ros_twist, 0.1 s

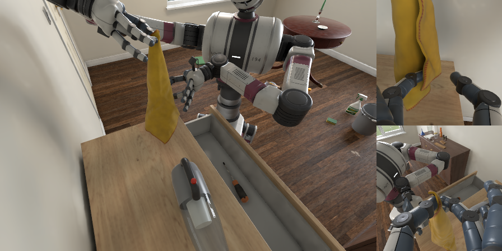R 491 -214 617, -23 85 -47, 97 26 0, 0, tips 0 -7 145, 23 78 145, 0 7 149, -23 77 145. L 416 -211 386, 73 -66 -18, -67 -74 0, 35, tips 0 27 145, 23 -103 129, 0 -26 147, -23 -102 129. Camera 962 45 826, -65 -21 -73, -31 95 0

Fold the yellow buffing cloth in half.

right_twist: {linear: {x: 0.000, y: 0.000, z: 0.000}, angular: {x: 0.00, y: 0.00, z: 0.00}}
right_gripper: {position: 0.000}
right_thumb: {thumb_x: 0.000, thumb_y: 0.000, thumb_z: 0.000}
right_index: {index_x: 0.000, index_y: 0.000, index_z: 0.000}
right_middle: {middle_x: 0.000, middle_y: 0.000, middle_z: 0.000}
right_ring: {ring_x: 0.000, ring_y: 0.000, ring_z: 0.000}
left_twist: {linear: {x: 0.003, y: 0.006, z: 0.000}, angular: {x: 0.00, y: 0.00, z: 0.00}}
left_gripper: {position: 0.035}
left_thumb: {thumb_x: 0.000, thumb_y: 0.000, thumb_z: 0.000}
left_index: {index_x: 0.000, index_y: 0.000, index_z: 0.000}
left_middle: {middle_x: 0.000, middle_y: 0.000, middle_z: 0.000}
left_ring: {ring_x: 0.000, ring_y: 0.000, ring_z: 0.000}
